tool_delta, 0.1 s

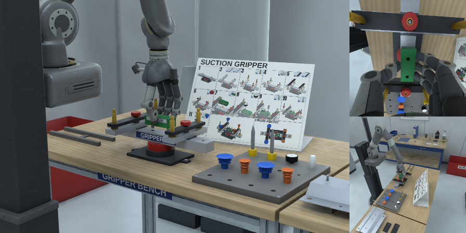R -48 421 1760, 1 100 2, 62 -2 79, 30, tips 0 -27 175, 30 25 178, 0 26 178, -30 26 178. Base. Camera 555, 0 24 97, 100 1 0

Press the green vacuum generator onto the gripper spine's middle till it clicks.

R500500499500500500485t500531486i500481494m500483494r500483494 B500500500
